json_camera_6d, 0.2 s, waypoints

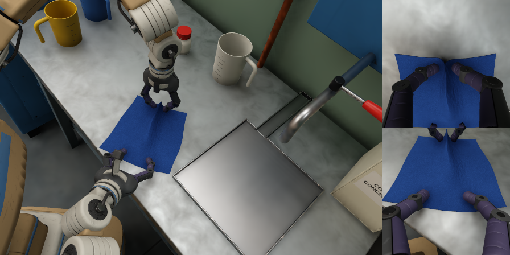R -141 75 740, 20 -37 91, 94 33 -7, 51, tips 0 -34 146, 0 34 146. L -89 -60 828, -11 53 84, 95 31 -7, 18, tips 0 17 146, 0 -18 146. Camera 1490, 12 -53 -84
{"right": {"position": [-0.141, 0.075, 0.740], "rotation": [0.269, -0.867, -0.418, 0.942, 0.328, -0.073], "gripper": 0.051, "thumb": [0.000, -0.034, 0.146], "index": [0.000, 0.034, 0.146]}, "left": {"position": [-0.089, -0.060, 0.828], "rotation": [0.294, -0.789, 0.540, 0.949, 0.308, -0.067], "gripper": 0.018, "thumb": [0.000, 0.017, 0.146], "index": [0.000, -0.018, 0.146]}}

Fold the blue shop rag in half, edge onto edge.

{"right": {"position": [-0.142, 0.078, 0.743], "rotation": [0.271, -0.870, -0.411, 0.942, 0.328, -0.073], "gripper": 0.053, "thumb": [0.000, -0.035, 0.146], "index": [0.000, 0.035, 0.147]}, "left": {"position": [-0.090, -0.058, 0.831], "rotation": [0.291, -0.790, 0.540, 0.950, 0.306, -0.065], "gripper": 0.011, "thumb": [0.000, 0.013, 0.146], "index": [0.000, -0.014, 0.146]}}
